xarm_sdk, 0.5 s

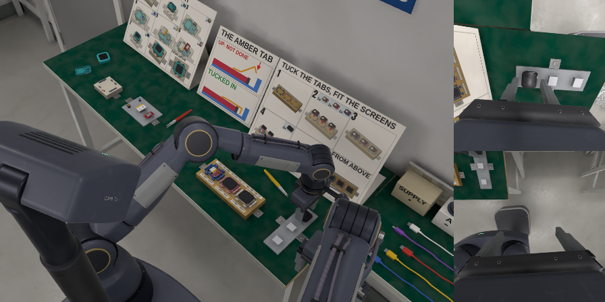R 301 -256 283, 0 0 -100, 0 -100 0, 110. L 564 -68 39, 0 0 -100, -100 9 0, 46. Camera -81 -337 1085, 48 43 -76, 66 -75 0
right.set_servo_cartesian([301.1, -255.7, 283.3, -180.0, 0.1, 0.0])
right.set_gripper_position(850)
left.set_servo_cartesian([563.6, -67.8, 39.1, -179.9, 0.3, -95.1])
left.set_gripper_position(356)

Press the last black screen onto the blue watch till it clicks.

right.set_servo_cartesian([301.3, -255.7, 283.2, -180.0, 0.1, 0.0])
left.set_servo_cartesian([564.2, -65.7, 25.7, -180.1, 0.4, -96.7])
